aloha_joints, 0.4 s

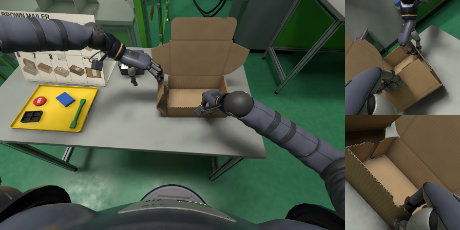R joints 34 40 -54 123 24 -78 46, 473 -110 852, 3 1 -100, 95 30 3, 0, tips 18 39 124, 22 51 126, 7 48 124, -11 45 120, -27 49 109. L joints 105 43 -124 90 -29 42 104, 534 130 940, 1 -15 -99, -6 99 -15, 83, tips 15 2 124, 21 -96 125, 4 -96 125, -12 -96 122, -28 -97 106. Torso joints 685. Camera 116 4 1382, 53 3 -85, 6 -100 0
[1.826, 0.750, -2.173, 1.577, -0.503, 0.725, 1.816, 0.86, 0.015, 0.002, 0.124, 0.021, -0.096, 0.125, 0.004, -0.096, 0.125, -0.012, -0.096, 0.122, -0.028, -0.097, 0.106, 0.597, 0.693, -0.947, 2.143, 0.425, -1.360, 0.810, 0.00, 0.018, 0.039, 0.124, 0.022, 0.051, 0.126, 0.007, 0.048, 0.124, -0.011, 0.045, 0.120, -0.027, 0.049, 0.109, 0.685]

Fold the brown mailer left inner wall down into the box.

[1.832, 0.647, -2.176, 1.564, -0.504, 0.674, 1.891, 0.87, 0.015, 0.002, 0.124, 0.021, -0.096, 0.125, 0.004, -0.096, 0.125, -0.012, -0.096, 0.122, -0.028, -0.097, 0.107, 0.585, 0.689, -0.959, 2.120, 0.418, -1.346, 0.807, 0.00, 0.021, 0.078, 0.100, 0.018, 0.027, 0.113, 0.005, 0.039, 0.119, -0.011, 0.042, 0.119, -0.027, 0.049, 0.109, 0.684]
